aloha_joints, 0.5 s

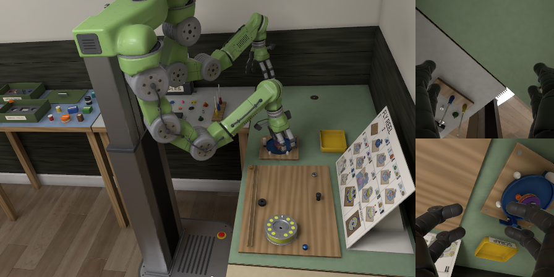R joints -36 5 24 89 127 136 47, 463 72 101, 18 10 -98, -46 89 1, 54, tips 18 -35 136, 18 35 137, -18 35 137, -18 -36 137. L joints 49 -27 91 52 116 153 -159, 333 485 179, 0 0 -100, 70 -71 0, 126, tips 18 74 147, 18 -74 147, -18 -74 147, -18 74 147. Torso joints 743. Base. Camera 538 -1178 1041, -24 78 -58, 97 21 -12
[0.852, -0.478, 1.583, 0.899, 2.018, 2.676, -2.770, 1.00, 0.018, 0.074, 0.147, 0.018, -0.074, 0.147, -0.018, -0.074, 0.147, -0.018, 0.074, 0.147, -0.627, 0.095, 0.427, 1.547, 2.221, 2.378, 0.817, 0.43, 0.018, -0.035, 0.136, 0.018, 0.035, 0.137, -0.018, 0.035, 0.137, -0.018, -0.036, 0.137, 0.743, 0.000, 0.000, 0.000]

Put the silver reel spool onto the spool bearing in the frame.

[0.853, -0.477, 1.581, 0.900, 2.018, 2.674, -2.770, 1.00, 0.018, 0.074, 0.147, 0.018, -0.074, 0.147, -0.018, -0.074, 0.147, -0.018, 0.074, 0.147, -0.336, -0.084, 0.549, 1.601, 2.158, 2.522, 0.442, 0.92, 0.018, -0.066, 0.147, 0.018, 0.066, 0.146, -0.018, 0.067, 0.146, -0.018, -0.066, 0.146, 0.743, 0.000, 0.000, 0.000]
